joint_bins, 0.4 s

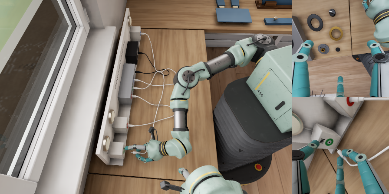R joints 89 -2 -113 71 74 -95 -41, 686 -7 761, 71 -30 -63, -58 25 -77, 47, tips 0 -67 146, 12 6 148, -12 6 148. L joints 118 34 -103 74 -111 123 -93, 561 244 991, 0 0 -100, 0 -100 0, 142, tips 0 82 147, 71 -41 147, -71 -41 147. Torso joints 208. Base. Camera 684 254 1690, -11 -50 -86, -96 29 -4

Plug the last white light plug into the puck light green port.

127 127 130 112 122 138 115 57 128 128 128 128 128 128 128 128 128 128 128 128 128 128 128 128 255 128 128 128 128 128 128 128 128 128 128 128 128 128
